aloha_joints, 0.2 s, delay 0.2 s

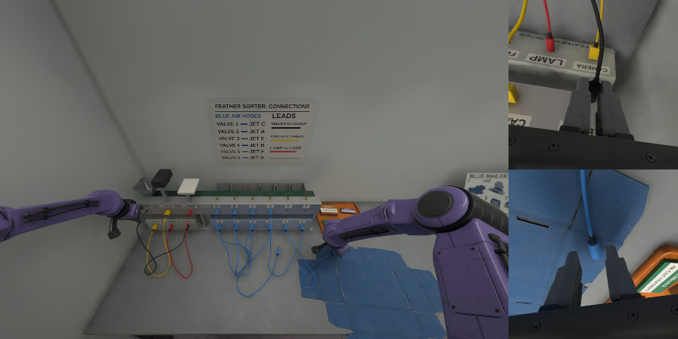R joints 108 27 16 94 -87 -43 142, 510 -360 42, 17 -33 -93, 88 47 -1, 30. L joints 128 54 13 83 -50 -35 14, 579 488 174, 37 0 -93, 0 100 0, 13. Torso joints 839. Base. Head 0 38. Camera 136 0 787, 79 0 -62, 0 -100 0
[2.234, 0.939, 0.222, 1.457, -0.867, -0.613, 0.236, 0.14, 1.885, 0.465, 0.275, 1.633, -1.521, -0.746, 2.487, 0.32, 0.839, 0.000, 0.000, 0.000, 0.000, 0.665]

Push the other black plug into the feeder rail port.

[2.208, 0.930, 0.245, 1.429, -0.848, -0.623, 0.224, 0.00, 1.885, 0.465, 0.274, 1.633, -1.522, -0.746, 2.487, 0.32, 0.839, 0.000, 0.000, 0.000, -0.001, 0.664]
